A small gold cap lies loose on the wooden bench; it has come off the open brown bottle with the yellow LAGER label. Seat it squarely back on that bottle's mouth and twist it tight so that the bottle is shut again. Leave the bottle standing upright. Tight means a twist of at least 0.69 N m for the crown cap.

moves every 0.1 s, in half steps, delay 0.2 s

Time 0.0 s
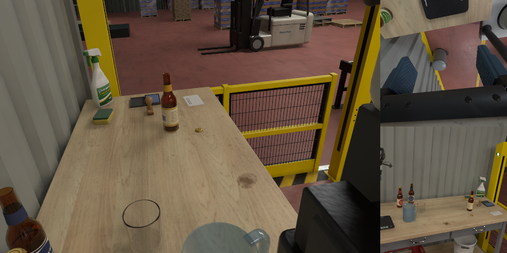C528 R518524258498600503598502519094e670487226

hold
R499500504
R499500508
R496502516
R494504525502498500500
R493506533
R493504539502498500500
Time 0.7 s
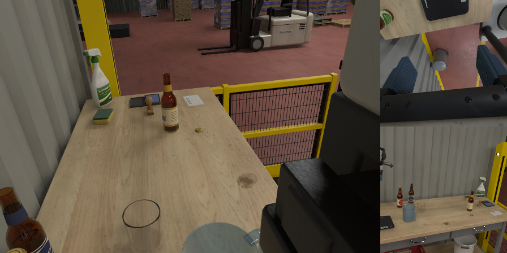C528 R518525261498600503598502520094e669486225

R491506547502498500500
R490510557502496502497
R488516569504496503500
R485518581504496501495e465504503
R483518591504496501500
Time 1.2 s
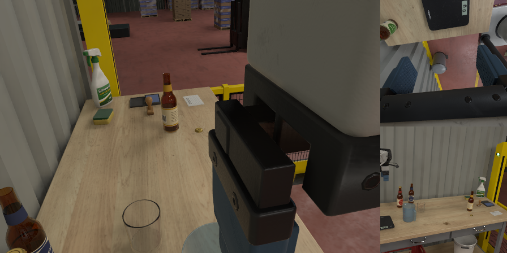C528 R515528277496600505597503523089e663485225

R481520596506496503500
R480518602506494503500
R479514606506494501500
R479514608506494501500e446504525
R481516604506494503496
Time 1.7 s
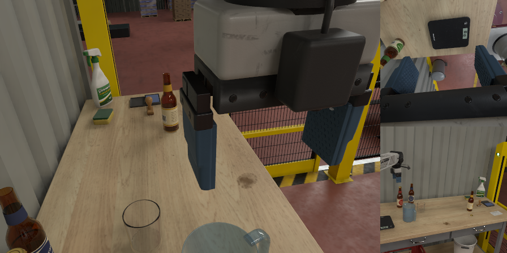C528 R510532304495600509596503528089e650485229

R481518604506496503500
R483518605506496503495
R481520604506494501500
R479520604506494501500e448510541
R477520604506496503500
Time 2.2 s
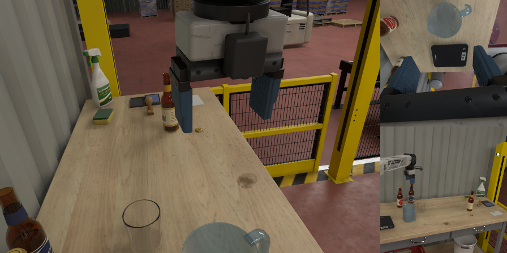C528 R506536330493599512595503532084e636485237

R477518604506496503497
R479520604504494503500
R481520604506494503500
R481518604506494503500e452518554
R481518604506494501497
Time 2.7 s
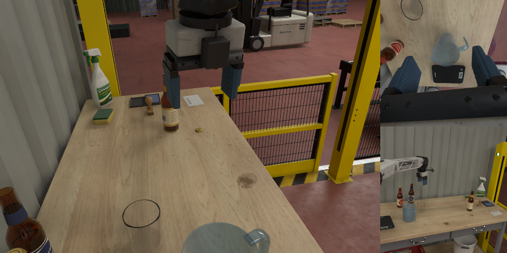C528 R500542358490598515593503537081e622487251

R480520602506496501507
R478518602506496503500
R477518604506494503500
R479516604506494503500e454526566
R481516604506494503500
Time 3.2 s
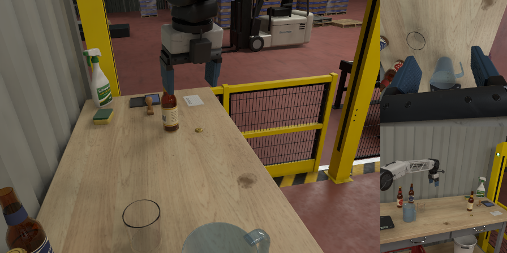C528 R495547389488597519591503542078e609492267

R481518604506494503496
R481518606
R479518606506496503495
R477520606506494503500e457540575
R479518606506494503500
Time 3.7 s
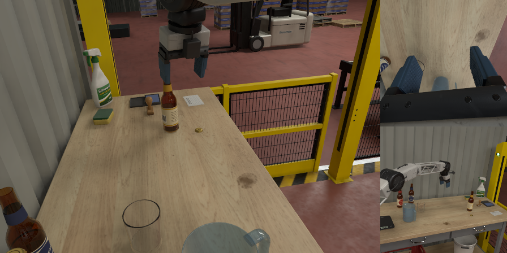C528 R491551415486597522589503546073e598499286

R477518606506494501500
R477516606506494501497
R477518606506496503507
R480516602506496503500e463552578
R483514597506494503500
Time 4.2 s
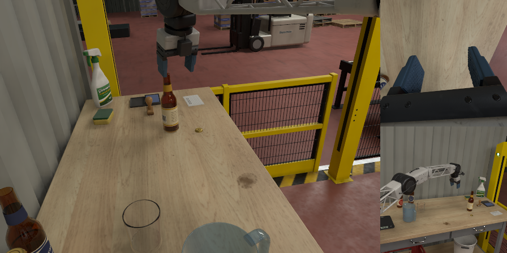C528 R485556443483595525586502551070e587511308

R482516588
R481514580504496503500
R483514576504496503497
R486510571506496503507e474550557
R487512565
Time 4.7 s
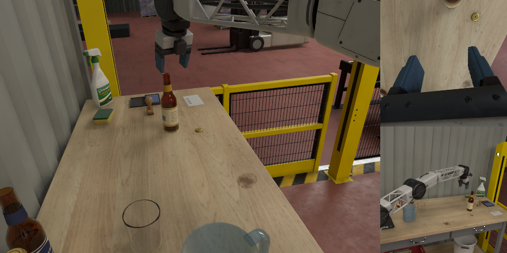C528 R481560467480594527584502554070e578524327

R488510557504498501500
R491510549502498500500
R492506541502498500500
R495506538502498500500
R496504530502498502500e493512523
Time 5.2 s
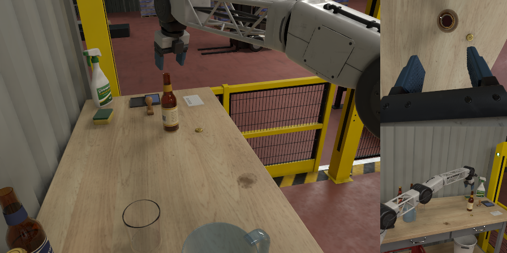C528 R478562481479593529583501556067e573535339

R497504524502498502500
R496500518502498500503
R496504512
R497502506500500500496
R500500502
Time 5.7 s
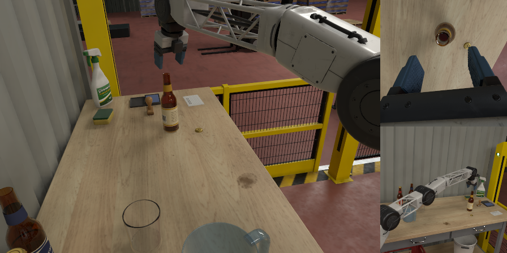C528 R477563487478593530582501558070e571539344

hold
R500500500502500500506
hold
R500500500500500500500
hold
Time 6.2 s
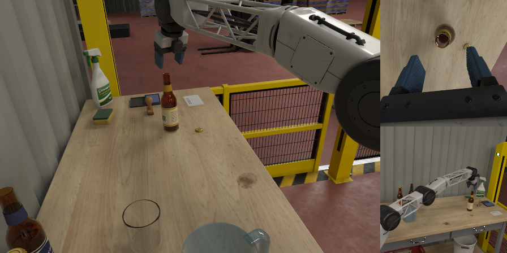C528 R477563488478593530582500557066e571539344

hold
R500502500500500500503
R498508502
R495516505500500500494
R493524509
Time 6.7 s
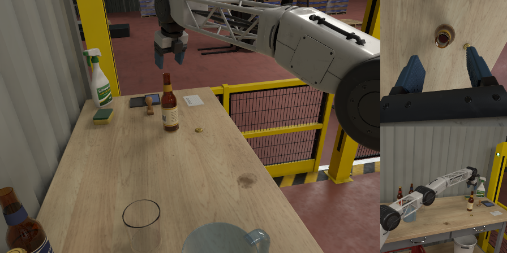C528 R477564488478593530582501557066e571539344

R492528511500500500494
R492532511
R494532511
R493532509500500500494e495504507
R493532509e495494505
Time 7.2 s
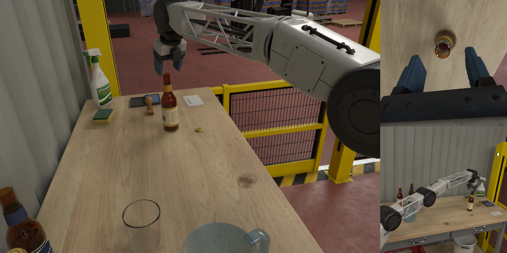C528 R475572491478593530582501557063e569543347

R493528509
R493526509
R493520505
R495514503500500500494
hold
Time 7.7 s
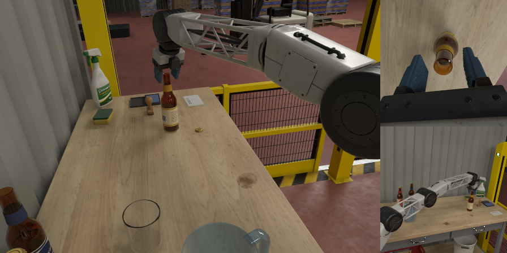C528 R473579493478593530582501557057e568544349

R500502500500500500495
hold
R500500500500500500494
hold
R500500500500500500494
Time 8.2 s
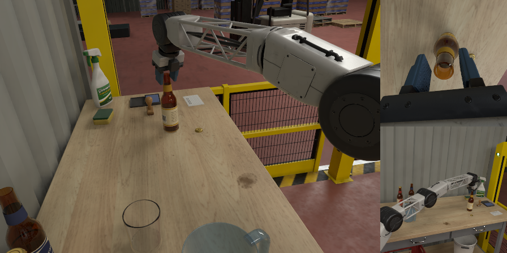C528 R473580493478593530582501557040e568545349

hold
R500500500500500500494
hold
R500500500500500500494
hold
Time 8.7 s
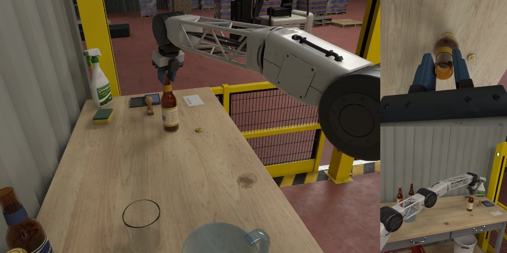C528 R473580493478593530582501557028e568545349

hold
hold
hold
R500496500
R500494500
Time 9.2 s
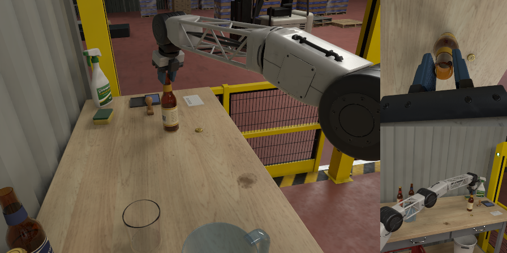C528 R473580493478593530582501557028e568545349

R502490500
R502486500
R500486498
R501488494
R501486490
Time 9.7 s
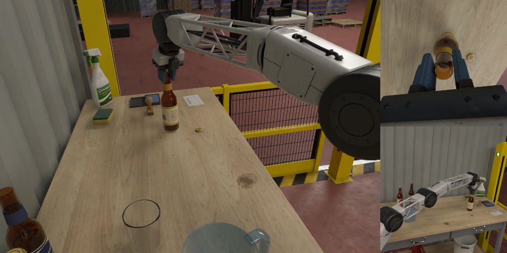C528 R473578493478593530582501557028e568545349

R502488486
R501494482
R501494480
R501492478
R503498478
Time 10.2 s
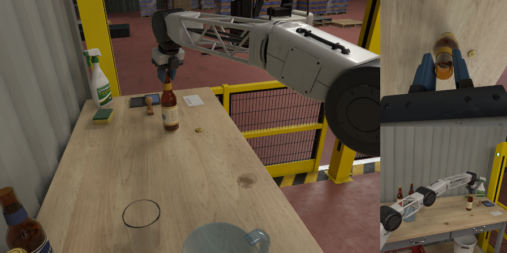C528 R473576489478593530582501557028e569540345

R503498478
R501498478
R501504480
R500502484
R502502488
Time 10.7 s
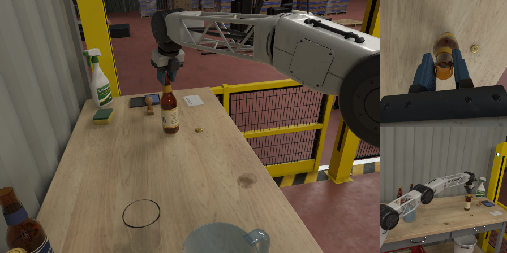C528 R474578483478593530582501557028e571535340

R501504494
R500504498
R498500498
R500502500
hold
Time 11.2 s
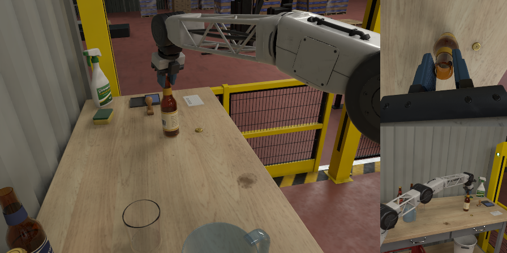C528 R474579482478593530582501557028e571534339

R500500500
R500498498
hold
hold
hold
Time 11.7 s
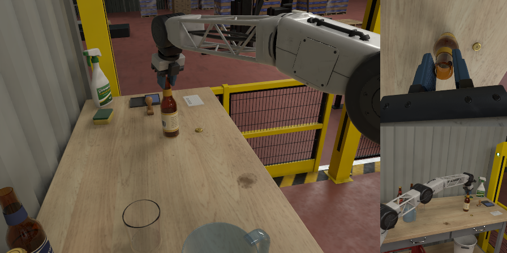C528 R474580482478593530582501557028e571534339

R500500500
R500504498500500500527
hold
hold
hold
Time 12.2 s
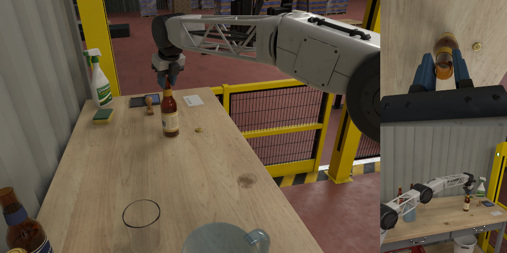C528 R474580482478593530582501557043e571534339

hold
hold
hold
hold
R500494498
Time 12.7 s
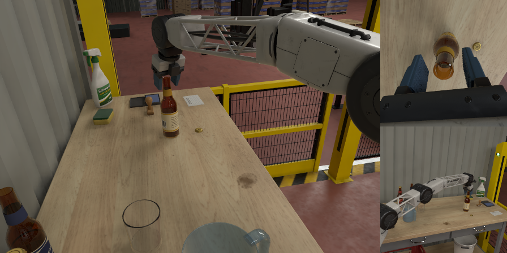C528 R474580482478593530582501557055e571534339

R501488496
R503478492
R505470491
R506462489
R506464489
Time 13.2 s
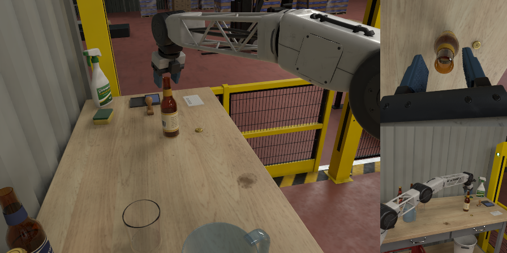C528 R475575480478593530582501557055e572531337

R507470491500496498500
R509474495498490498500
R512480500497484495500
R516484502497480494500
R523490505497476494500
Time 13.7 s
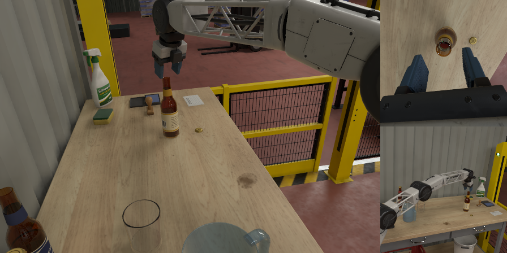C528 R477567478478594527577499564055e574528336

R529490508497474494500
R533494511497474492500
R535498511497474492500
R539504513495472491500
R540506516495468491500
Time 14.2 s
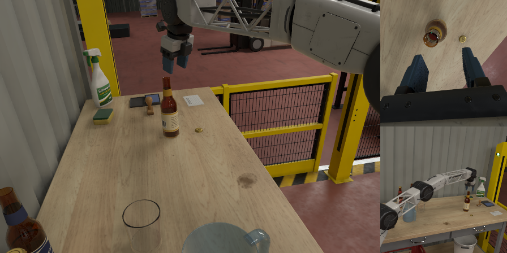C528 R486566481479596519559497581055e577527339

R542516518495466489500e513518522
R542524520497466490500
R534532519495466489500
R528530516495466491500
R521538511495466491500
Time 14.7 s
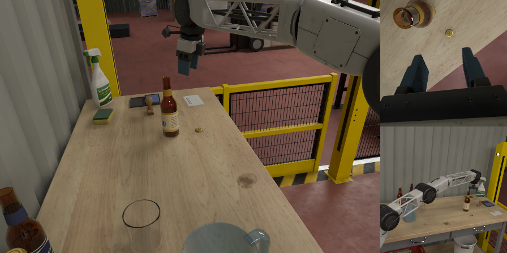C528 R495570485483598510533496594055e579531345

R517548506497466490500
R512558504497468490500
R508560503497472492500
R506564503497474492500
R504562501497476494500
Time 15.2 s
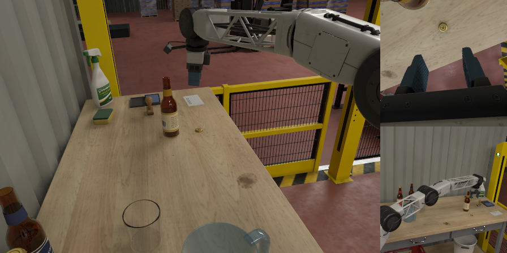C528 R500583488490599503504498600055e579536349

R504560501497480494500
R502556500497482494500e495526507
R500554498499482494500
R500556498499484496500
R502558500498488498500
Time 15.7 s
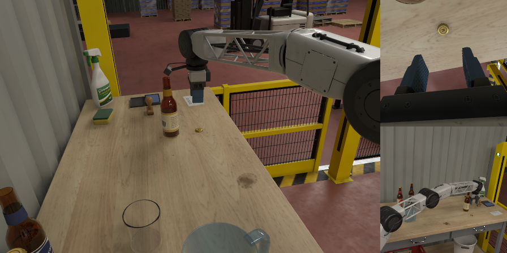C528 R500599488496600499484500599055e578542351

R502556502498492498500
R502550502
R502546502
R502538500
R500532500
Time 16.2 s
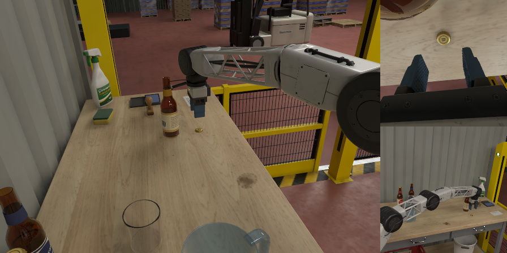C528 R501614488497600497478502597055e577546352

R500524500
R500518500
hold
hold
R500500500
